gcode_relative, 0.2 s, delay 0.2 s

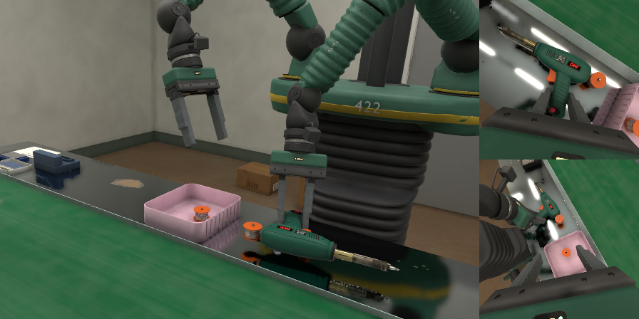R 433 -293 183, 14 39 -91, 94 -34 0, 80. L 434 -91 31, 38 10 -92, 25 -97 0, 38. Camera 1124 60 373, -89 -35 -29, -38 92 5

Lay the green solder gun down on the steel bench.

T2 G91 G1 X0.1 Y-0.8 Z-3.2 A0.0 B0.0 C0.0 S28.7
